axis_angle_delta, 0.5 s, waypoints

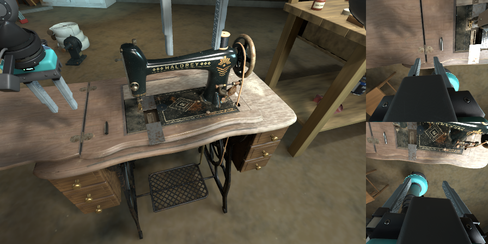R 418 -133 282, 0 0 -100, 0 -100 0, 80. L 495 163 138, 19 0 -98, 0 -100 0, 32. Camera 88 -22 430, 68 -19 -71, -27 -96 0

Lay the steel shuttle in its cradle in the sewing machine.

right position: 0.0 0.0 0.0
left position: 2.6 -6.3 -8.8; rotation: -0.01 -1.00 -0.01 14.1
